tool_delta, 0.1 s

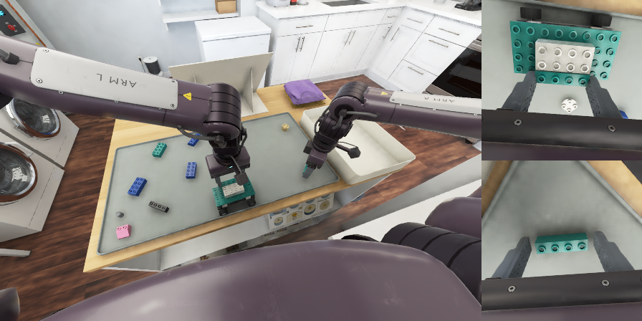R 261 512 341, 0 100 0, -47 0 -88, 78. L -34 451 251, 0 100 0, -94 0 -34, 62. Base. Head -12 54. Camera 539, 0 81 58, 100 0 0

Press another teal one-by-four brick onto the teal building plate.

R500500500 L501500502500500500490 B500500500
